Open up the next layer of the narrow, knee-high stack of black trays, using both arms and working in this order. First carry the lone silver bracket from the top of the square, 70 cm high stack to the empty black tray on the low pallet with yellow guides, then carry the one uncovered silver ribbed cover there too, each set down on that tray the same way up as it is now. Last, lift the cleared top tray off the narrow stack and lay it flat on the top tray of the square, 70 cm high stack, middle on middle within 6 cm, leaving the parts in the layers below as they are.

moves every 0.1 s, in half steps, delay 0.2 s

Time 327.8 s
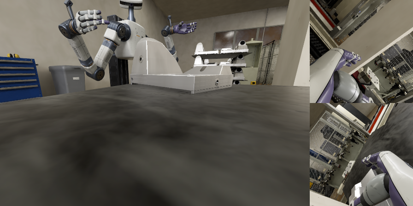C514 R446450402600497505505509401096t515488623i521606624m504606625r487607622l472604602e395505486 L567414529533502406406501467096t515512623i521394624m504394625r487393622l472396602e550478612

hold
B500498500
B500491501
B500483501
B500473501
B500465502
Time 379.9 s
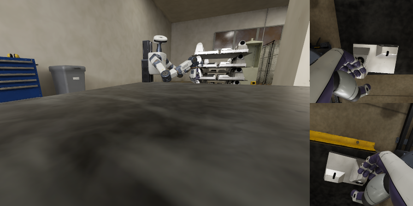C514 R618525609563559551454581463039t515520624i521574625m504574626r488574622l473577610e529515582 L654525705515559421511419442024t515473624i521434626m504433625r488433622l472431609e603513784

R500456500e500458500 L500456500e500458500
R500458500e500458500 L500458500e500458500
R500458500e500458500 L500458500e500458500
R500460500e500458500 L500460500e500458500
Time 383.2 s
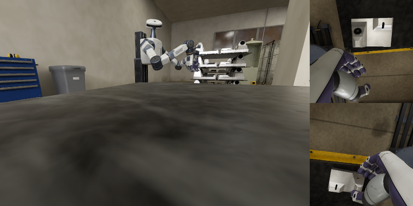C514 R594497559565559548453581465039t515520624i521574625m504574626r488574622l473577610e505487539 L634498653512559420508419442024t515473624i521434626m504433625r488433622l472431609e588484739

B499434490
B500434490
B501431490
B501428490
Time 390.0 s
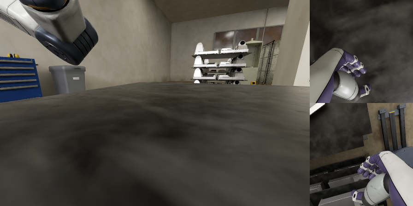C514 R387497163579558519443581487039t515520624i521574625m504574626r488574622l473577609e296487181 L460498234480559422485419443024t515473624i521434626m504433625r488433622l472431609e450484333

B526435490
B526437490
B526439490
B526442490
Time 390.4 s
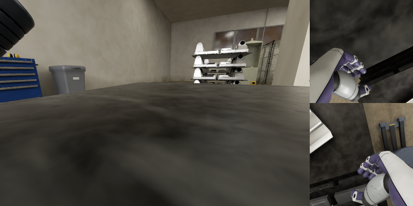C514 R370497133579558516443581488039t515520624i521574625m504574626r488574622l473577610e280487153 L445498202477559422483419444024t515473624i521434626m504433625r488433622l472431609e439484300

B526444491
B525446491
B523450492
B522452492
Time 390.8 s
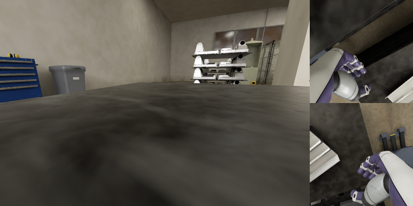C514 R355497106580558514442581490039t515520624i521574625m504574626r488574622l473577609e265487129 L433498172475559423482419444024t515473624i521434626m504433625r488433622l472431609e428484271

B521456493
B521459493
B519463494
B517465494
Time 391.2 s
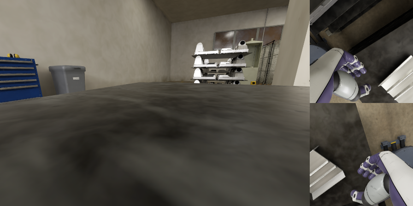C514 R343497084580558512442581491039t515520624i521574625m504574626r488574622l473577610e253487109 L422498149473559424480419445024t515473624i521434626m504433625r488433622l472431609e419484247

B516468495
B510481496
B503493496
B499501497
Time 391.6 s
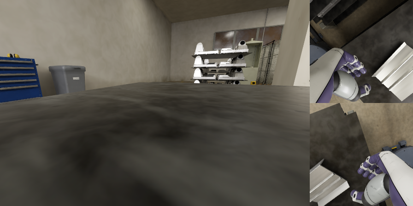C514 R334497069580558511442581492039t515520624i521574625m504574626r488574622l473577610e244487094 L414498132472559424479419445024t515473624i521434626m504433625r488433622l472431609e413484229

B500502498
B500501498
hold
hold
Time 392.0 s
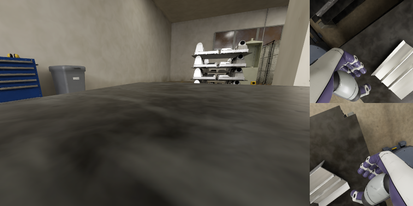C514 R333497069580559510442581493039t515520624i521574625m504574626r488574622l473577610e242487093 L414498131471559424479419445024t515473624i521434626m504433625r488433622l472431609e412484226

hold
hold
hold
hold
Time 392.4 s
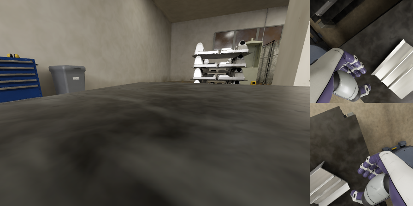C514 R332497068580559510442581493039t515520624i521574625m504574626r488574622l473577610e242487093 L413498131471559424479419445024t515473624i521434626m504433625r488433622l472431609e412484226

hold
hold
R507512497498500499500e493494496 L510514483503494499500r500501500
R513526494497502498500e489490495 L522530464507486497500
R520536491496504500500e496498500 L534546445510478495500
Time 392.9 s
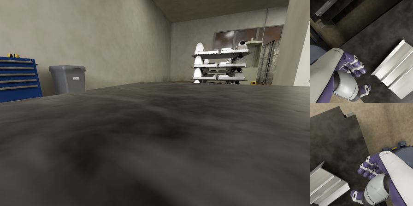C514 R332497068580559510442581493039t515520624i521574625m504574626r488574622l473577610e242487093 L413498131471559424479419445024t515473624i521434626m504433625r488433622l472431609e412484226

R522542490494504499500 L543554435513474494500
R527550491493504496500 L546564429515472495500
R529556487493504496500 L545568431513472494500
R532558487492504498500 L538576439511472493500
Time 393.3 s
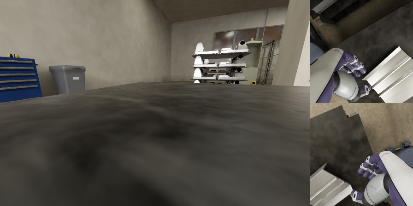C514 R336504067581558507443581491039t515520624i521574625m504574626r488574622l473577610e241486093 L420506121482564425485423438024t515473624i521434626m504433625r488434621l472431609e410485216

R532556487492506498500 L532586452510474492500
R530554490492506498500 L520600472505478491500
R527550491493504496500 L511604490502482492500e476526490
R524544491493504496500 L501602503500486493500e479530504
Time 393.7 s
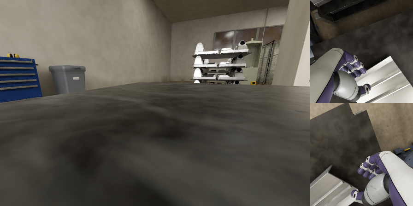C514 R342515064583556501444582489039t515520624i521574625m504574626r488574622l473577610e244490095 L428522109498571429494429429024t515473624i521434626m504433625r488434621l472431609e405485201

R521538489495504497500 L500592507500488493500
R519534493494504499500 L499580506499490494500
R516530493 L500564504500492496500e469532497
R509518496 L500538504
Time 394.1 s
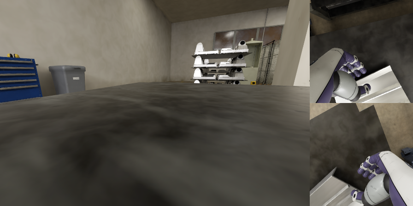C514 R348524062584554497446583487039t515520624i521574625m504574626r488574622l473577610e247494097 L430542108509571430498430428024t515473624i521434626m504433625r488434621l472431609e400490200

L496514502500498500500
L500500500
hold
hold
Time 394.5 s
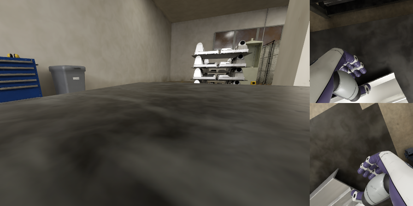C514 R350528061584554495446583486039t515520624i521574625m504574626r488574622l473577610e249495098 L430550109513571431500430428024t515473624i521434626m504433625r488434621l472431609e396495200

L500510493
L499522486500502500500
L499536476501504503500
L497540470501506503500
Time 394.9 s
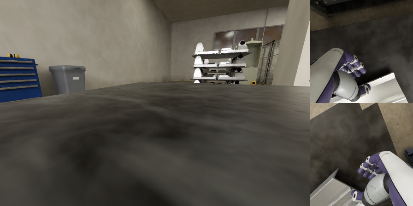C514 R350528061584554495446583486039t515520624i521574625m504574626r488574622l473577610e249495098 L430552108513571431500430428024t515473624i521434626m504433625r488434621l472431609e396495199

L497540467
L497536467500504500500
L496530472
L497522477
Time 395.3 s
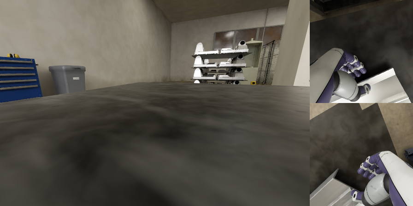C514 R350528061584554495446583486039t515520624i521574625m504574626r488574622l473577610e249495098 L429560102510571431498430428024t515473624i521434626m504433625r488434621l472431609e392493191

L498514487
L500504496499500502500
hold
Lt500495500i500506500m500505500r500505500l500506500
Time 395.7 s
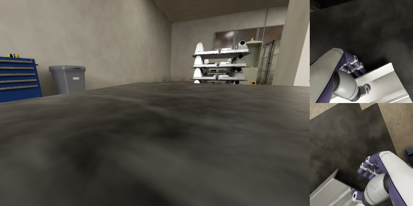C514 R350528061584554495446583486039t515520624i521574625m504574626r488574622l473577610e249495098 L429564098509571430498430428023t515473624i521434626m504434625r488434621l472431609e389490183

hold
Lt500495500i500506500m500505500r500505500l500506500
Lt500495500i500507500m500505500r500505500l500506500
Lt500495500i500506500m500505500r500505500l500506500
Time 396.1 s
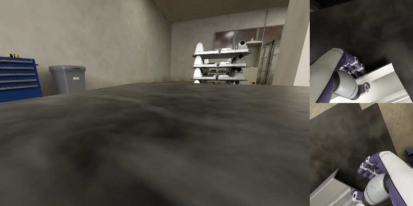C514 R350528061584554495446583486039t515520624i521574625m504574626r488574622l473577610e249495098 L429564098508571430498430429015t515469625i521439626m504438625r488438622l472436609e389490183

Lt500495500i500507500m500505500r500505500l500506500
Lt499495500i500506499m500505500r500505500l500506500
Lt499495500i500502499m500505500r500505500l500505500
Lt500494498i500506498m500502499r500501499l500506500
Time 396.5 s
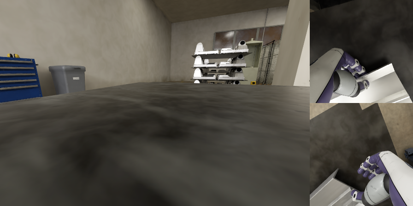C514 R350528061584554495446583486039t515520624i521574625m504574626r488574622l473577610e249495098 L429564098508571430498430428004t516464625i521445626m504444625r488443622l472443610e389490183

Lt502480492i499512495m501504497r500503499l501502499
L497498498t504468484i498519492m501507495r500505498l502504499
L485498505501496503500t505465481i498520491m501509495l502504498
L471498517500492504500t505465481i497521490l501504499
L453496530501488506500r501506498
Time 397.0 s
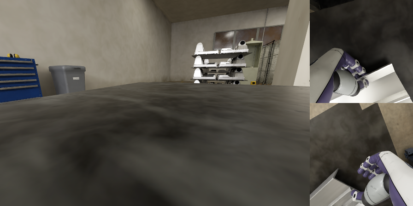C514 R350528061584554495446583486039t515520624i521574625m504574626r488574622l473577610e249495098 L429564098508571430498430428000t515462624i522447626m504446625r487445622l472445610e389490184

L444496538500486507500
L438496539499488509500e474556554
L437496541498490511500e449564549
L437498541497492512500e438562544
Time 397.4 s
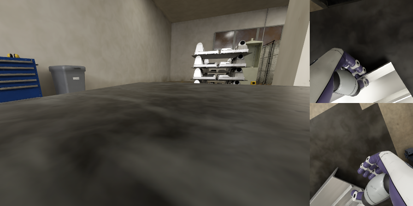C514 R350528061584554495446583486039t515520624i521574625m504574626r488574622l473577610e249495098 L421564103511572431505431428000t516461624i522448626m505446625r487446622l472446610e389497193

L440498541497492512500e440554541
L439498542497494512500m500508496r501506497l501502499e442548542
L438500544497496512500e442544542
L438500544495496511500e443538543
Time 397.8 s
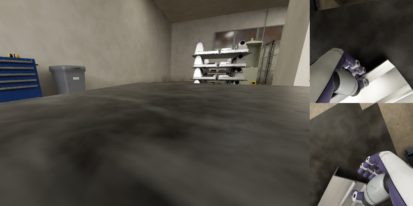C514 R350528061584554495446583486039t515520624i521574625m504574626r488574622l473577610e249495098 L408564111510572431515430430000t516461624i522447626m505447625r487447622l473449609e377509202

L439500542495498511500e443532543
L443500540495498511500t503465481i497522489m500506497r501503499e449528541
L447502536496498510500e454522537
L453502530496500507500e460518534
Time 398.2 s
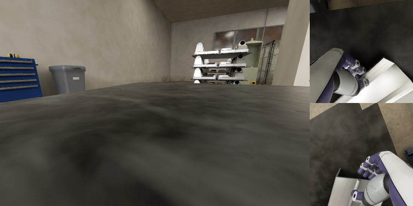C514 R350528061584554495446583486039t515520624i521574625m504574626r488574622l473577610e249495098 L396564120507571430522430432000t517461624i522447626m504447624r488449621l474450608e366517210

L461502525496500507500
L475502518
L489502507
hold
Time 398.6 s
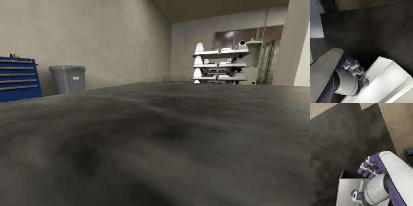C514 R350528061584554495446583486039t515520624i521574625m504574626r488574622l473577610e249495098 L387564125505569428527429435000t517461624i521447626m504448624r488449621l474450608e358521216

hold
Lt501481493i499512496m500503499r500501499
Lt499500500i500501500m500501500r500501500
Lt500502500i500498500m500498500r500498500l500498500
Lt500504500i500493501m500496500r500495500l500495500
Lt500509499i500488499m500488500r500489500l499485501
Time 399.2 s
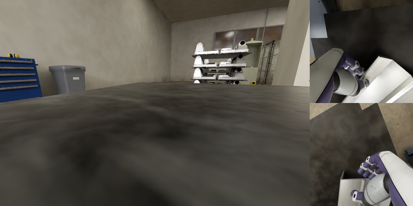C514 R350528061584554495446583486039t515520624i521574625m504574626r488574622l473577610e249495098 L386564126504569427528429435001t517463625i521446627m504447625r488449621l474450608e357521217

Lt499512499i500484500m500488501r500491500l499488501
Lt498508500i500492499r500490501
Lt499503500r499493501l500493500
L500500500t499499500i500501499
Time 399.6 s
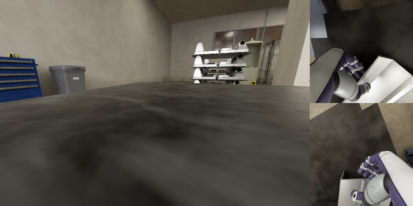C514 R350528061584554495446583486039t515520624i521574625m504574626r488574622l473577610e249495098 L385564126504569427528429435023t516473624i521433626m504436625r488439621l473437609e357521217

Lm500499500
R502504501 L496488510r500499500
R503510502 L493468526
R503516502 L499446537501506498500
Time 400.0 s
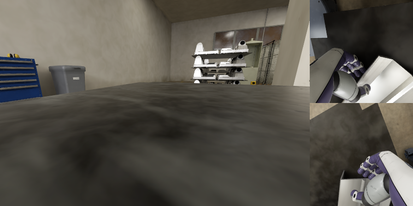C514 R350528061584554495446583486039t515520624i521574625m504574626r488574622l473577610e249495098 L385564126504569427527429435025t515473624i521433625m504434625r487434622l473431609e357521217

R505520503 L512428531501514494500
R506524501 L532424513501524491500t500507500i500493500m500493500r500493500l500493500
R508528502 L550434491498532487500
R508530502 L563452470497536486500r500494500
